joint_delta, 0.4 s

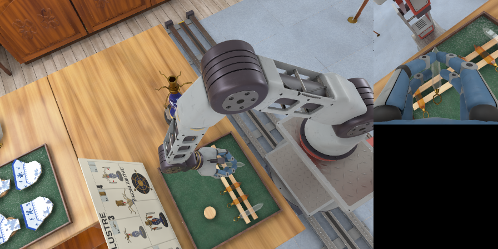R joints 18 48 113 0 66 -71, 542 -99 93, -69 24 -68, 52 82 -24, 0, tips 18 -5 147, 18 8 147, -18 15 147, -18 -14 147. Torso joints 494. Base. Camera 755 136 1037, -15 -42 -89, -87 48 -8

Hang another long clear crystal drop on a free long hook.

R597455549600467764500t500503499i500494498m500493498r500507497 B500500500
